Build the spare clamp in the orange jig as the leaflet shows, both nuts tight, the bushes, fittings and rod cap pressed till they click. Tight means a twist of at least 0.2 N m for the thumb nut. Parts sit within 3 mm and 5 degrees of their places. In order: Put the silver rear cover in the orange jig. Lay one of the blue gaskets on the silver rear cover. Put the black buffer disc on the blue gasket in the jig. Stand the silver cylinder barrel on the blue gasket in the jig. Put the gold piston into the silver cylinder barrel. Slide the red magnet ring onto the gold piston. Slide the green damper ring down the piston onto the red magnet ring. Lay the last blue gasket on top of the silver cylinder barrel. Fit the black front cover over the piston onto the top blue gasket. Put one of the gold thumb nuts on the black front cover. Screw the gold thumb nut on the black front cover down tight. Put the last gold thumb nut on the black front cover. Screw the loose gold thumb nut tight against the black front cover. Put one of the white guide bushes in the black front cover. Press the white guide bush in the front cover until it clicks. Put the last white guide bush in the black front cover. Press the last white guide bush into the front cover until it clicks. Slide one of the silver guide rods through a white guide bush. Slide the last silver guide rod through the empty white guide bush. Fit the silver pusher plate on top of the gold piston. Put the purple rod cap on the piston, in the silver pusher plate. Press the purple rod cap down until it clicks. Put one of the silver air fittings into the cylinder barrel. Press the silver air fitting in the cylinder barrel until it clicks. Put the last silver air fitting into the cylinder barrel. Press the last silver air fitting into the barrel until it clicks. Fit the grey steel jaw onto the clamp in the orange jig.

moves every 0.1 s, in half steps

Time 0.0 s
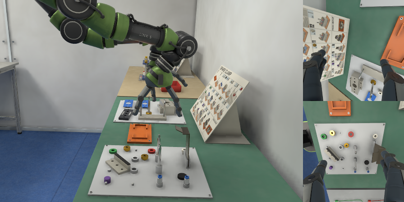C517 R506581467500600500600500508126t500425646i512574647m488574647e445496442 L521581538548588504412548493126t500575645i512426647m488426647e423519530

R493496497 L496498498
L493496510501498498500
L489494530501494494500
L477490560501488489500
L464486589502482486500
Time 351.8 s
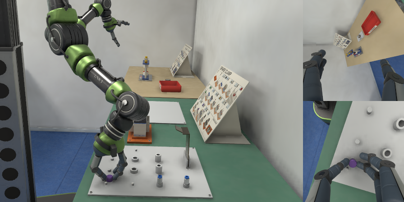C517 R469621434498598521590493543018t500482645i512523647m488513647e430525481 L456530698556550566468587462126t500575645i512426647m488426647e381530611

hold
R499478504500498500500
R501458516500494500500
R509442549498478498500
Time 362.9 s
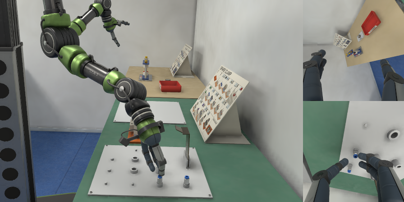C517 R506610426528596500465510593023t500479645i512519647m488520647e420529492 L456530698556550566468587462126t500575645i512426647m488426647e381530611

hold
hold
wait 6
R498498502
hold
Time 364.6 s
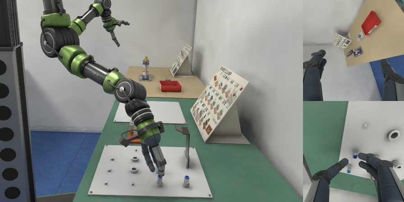C517 R506612426528596500465510593023t500479645i512519647m488520647e420529492 L456530698556550566468587462126t500575645i512426647m488426647e381530611

R497550505
R497546505
R498530502
hold
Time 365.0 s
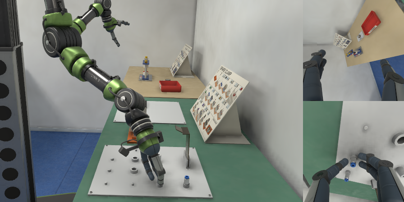C517 R506619427528596500465510593023t500479645i512519647m488520647e422528490 L456530698556550566468587462126t500575645i512426647m488426647e381530611

R498506500
hold
hold
hold
Rt500507500m500490500
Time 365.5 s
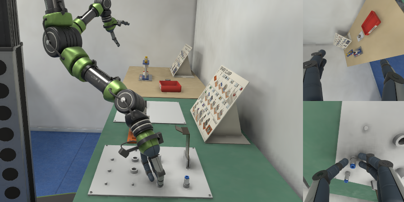C517 R506619427528596500465510593023t500479645i512519647m488520647e422528490 L456530698556550566468587462126t500575645i512426647m488426647e381530611

hold
hold
hold
Rt500502500m500495499
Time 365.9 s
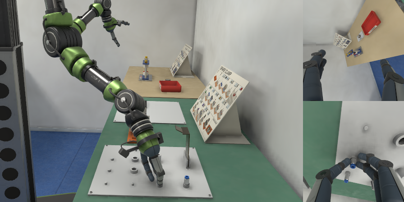C517 R506619427528596500465510593014t500485646i512519647m488512647e422528490 L456530698556550566468587462126t500575645i512426647m488426647e381530611

Rt500504500m500494498
R498498500t500505499m500492497
Rt500506499m500491497
Rt500506498m500489496
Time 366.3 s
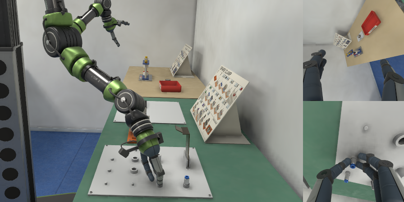C517 R506619427528596500465510593013t500486646i512519647m488511647e422528490 L456530698556550566468587462126t500575645i512426647m488426647e381530611

Rt500506497m500488495
hold
hold
hold
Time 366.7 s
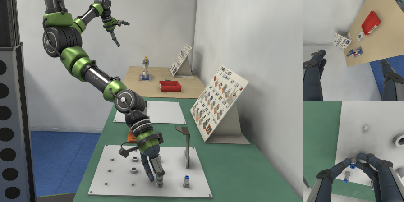C517 R506619427528596500465510593012t500486645i512519647m488510647e422528490 L456530698556550566468587462126t500575645i512426647m488426647e381530611

hold
R498478500
R504462501
R534456506
R562462517
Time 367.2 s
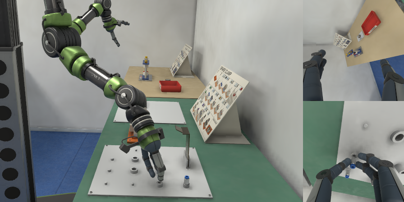C517 R506616427528596500465510593012t500486645i512519647m488510647e422528491 L456530698556550566468587462126t500575645i512426647m488426647e381530611

R569458546
R555452577
R521444604500500498500
R489440618
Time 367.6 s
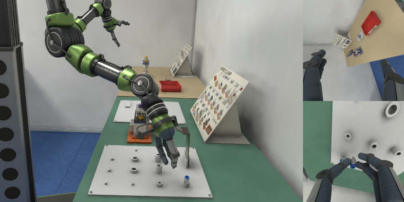C517 R517608437528596500465511593012t500486645i512519647m488510647e423528493 L457530698556550566468587462126t500575645i512426647m488426647e381530611

R465438622501500496500
R453438622
R449440619
R449440619502500498500
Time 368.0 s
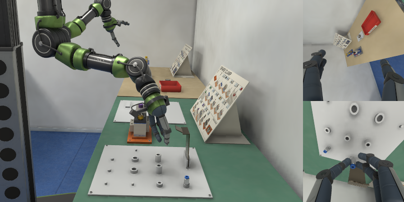C517 R511598457529596499465511593012t500486645i512519647m488510647e408530501 L456531698556550566468587462126t500575645i512426647m488426647e381530611

R449440619
R449440619502498498500
R449440619502498498500
R449440619
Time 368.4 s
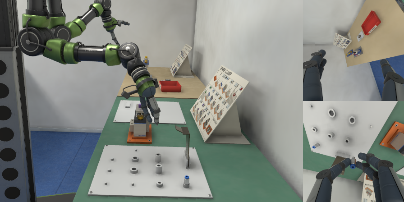C517 R503588476531595499465512593012t500486645i512519647m488510647e394529503 L456531698556550566468587462126t500575645i512426647m488426647e381530611

R449442619502500498500
R449442619502500498500
R448442617502500498500
R449440619
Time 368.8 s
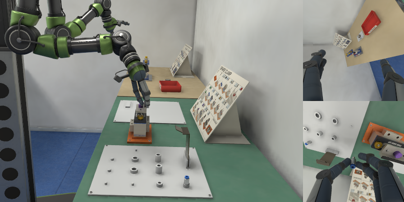C517 R496580493532595499465513593012t500486645i512519647m488510647e386527498 L456531698556550566468587462126t500575645i512426647m488426647e381530611

R449440619502498498500
R447444620
R447458622
R447478622502500500500
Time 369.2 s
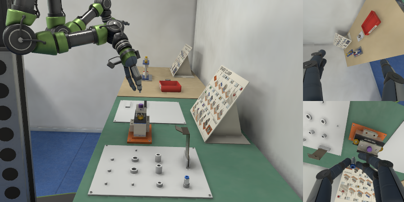C517 R488571513534594499465513593012t500486645i512519647m488510647e386527490 L456531698556550566468587462126t500575645i512426647m488426647e382530611

R453522608
R461568588502500500500
R474606558
R485628531
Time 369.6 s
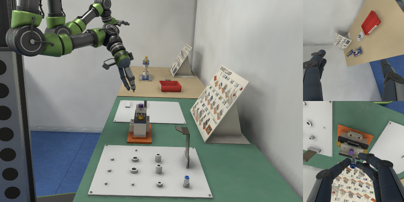C517 R480577531535594499466513593012t500486645i512519647m488510647e393528488 L456531698556550566468587462126t500575645i512426647m488426647e382530611

R492636512
R494634503
R496614501
R496588499
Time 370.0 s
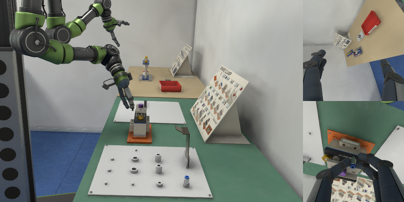C517 R480596532534594499466513593012t500486645i512519647m488510647e395528489 L456531698556550566468587462126t500575645i512426647m488426647e382530611

R498554498
hold
hold
hold
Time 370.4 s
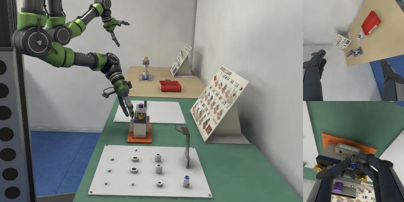C517 R480605532534594500465513593012t500486645i512519647m488510647e396529491 L456531698556550566468587462126t500575645i512426647m488426647e381530611

hold
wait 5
R498504500502500500500
R500508500504500499500
R500510498
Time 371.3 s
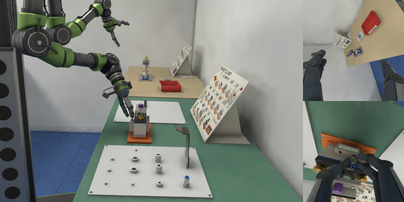C517 R480606532534594501465512593012t500486645i512519647m488510647e396529491 L456531698556550566468587462126t500575645i512426647m488426647e382530611

hold
R498506498
R498508498
R498512498
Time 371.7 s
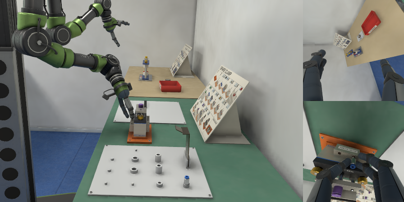C517 R480607532534594501466511593012t500486645i512519647m488510647e396529491 L456531698556550566468587462126t500575645i512426647m488426647e382530611

R498514498
hold
hold
hold
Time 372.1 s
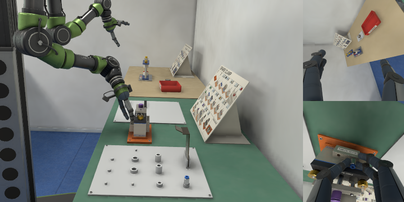C517 R480609532534594501465511593012t500486645i512519647m488510647e397529491 L456531698556550566468587462126t500575645i512426647m488426647e382530611

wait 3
R498500498
hold
hold
Rt500501500m500499500
Rt500501500m500499500
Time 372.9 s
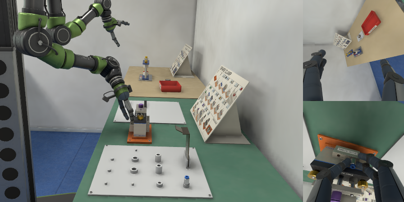C517 R480609532534594501465511593012t500485646i512519647m488510647e397529491 L456531698556550566468587462126t500575645i512426647m488426647e381530611

R498498498t500499500i500501500m500501500
Rt500498499i500503500m500502499
Ri500502500
Rt500498500i500499500
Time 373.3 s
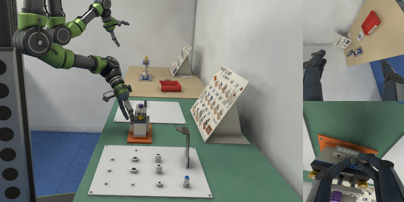C517 R480609532534594501465511593016t500483645i512521647m488513647e396529491 L456531698556550566468587462126t500575645i512426647m488426647e381530611

Ri500496500
Rm500505500
R498494498m500504500
R498480498
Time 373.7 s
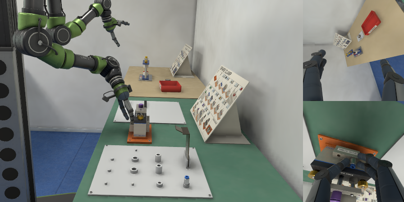C517 R480609532534594501465511593018t500482646i512518647m488516647e396529491 L456531698556550566468587462126t500575645i512426647m488426647e382530611

R498466498
R498458502
R498462509
R498480521
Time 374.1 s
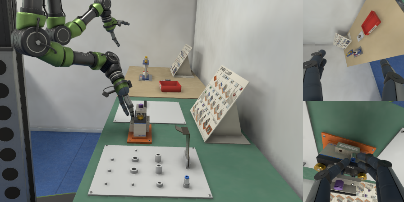C517 R480603533534594502466511593018t500482646i512517647m488517647e395529490 L456531698556550566468587462126t500575645i512426647m488426647e382530611

R495500527
R496514523
R497520515
R497522505
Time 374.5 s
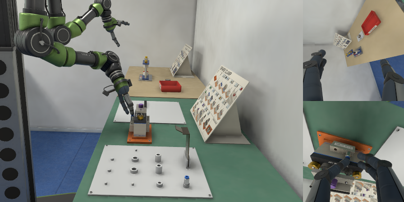C517 R479604536535594501466511593018t500482646i512517647m488517647e398529491 L456531698556550566468587462126t500575645i512426647m488426647e382530611

R498526500
R500532498
R500534498
hold
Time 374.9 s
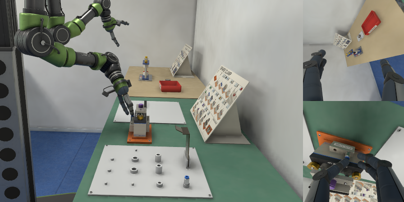C517 R479605537536593500466513593019t500481644i512517647m488517647e399529492 L455530698557549566468587462126t500575645i512426647m488426647e381530611

R500532498
R500532498t500502502
R500528498
R500514498
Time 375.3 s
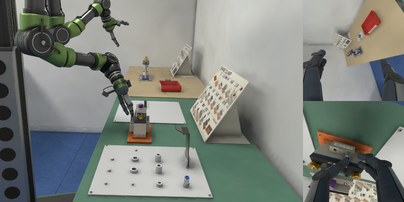C517 R479605537537593499466514593019t500481644i512517647m488517647e399529492 L455531698556549566468587462126t500575645i512426647m488426647e381530611

R500498498t500503502
R500486498t500503502
R500476498t500503501
R500478498t500503500
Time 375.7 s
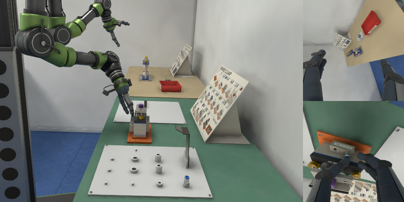C517 R479603537534594501465512593017t500483647i512517647m488517647e398529491 L456531698556550566468587462126t500575645i512426647m488426647e382530611

R498482498t500500499
Rt500499499
Rt500498499
hold
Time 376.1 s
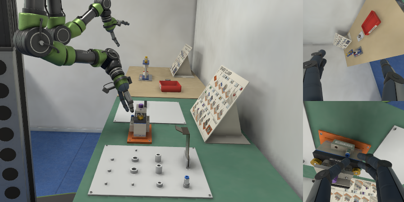C517 R479601537534594501465511593017t500483646i512517647m488517647e397529491 L456530698556550566468587462126t500575645i512426647m488426647e382530611

hold
hold
R498496498m500501500
R498472498t500497500i500502500m500503500
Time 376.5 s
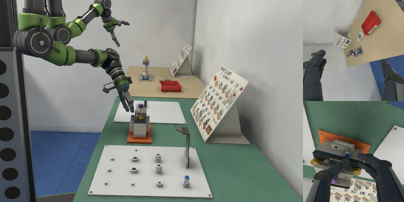C517 R479601537534594501465511593018t500482646i512517647m488517647e397529491 L456531698556550566468587462126t500575645i512426647m488426647e382530611

R497442496
R502406489t500498500i500502500
R507386474
R521392445500502500500
